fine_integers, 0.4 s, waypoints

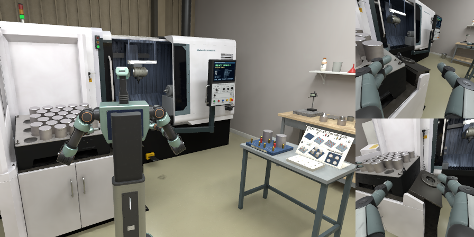R 577 -212 318, 82 57 -1, 57 -82 0, 95, tips 0 -57 146, 12 55 147, -12 55 147. L 577 211 317, 82 -58 -1, -58 -82 0, 96, tips 0 57 145, 12 -56 146, -12 -56 147. Base. Camera -1567 103 926, 93 -28 -25, -28 -96 2
57703,-21193,31766,-18846,-5907,-18703,9517,0,-5691,14552,1152,5530,14650,-1151,5542,14669,57711,21119,31695,18812,-6019,18627,9563,0,5691,14510,1152,-5566,14635,-1151,-5598,14654,0,0,0

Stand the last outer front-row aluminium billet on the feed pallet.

57781,-21161,31717,-18840,-5920,-18697,9477,0,-5702,14542,1152,5536,14653,-1151,5558,14657,57811,21147,31646,18835,-6035,18626,9523,0,5720,14515,1151,-5574,14640,-1152,-5563,14658,1487,5598,414
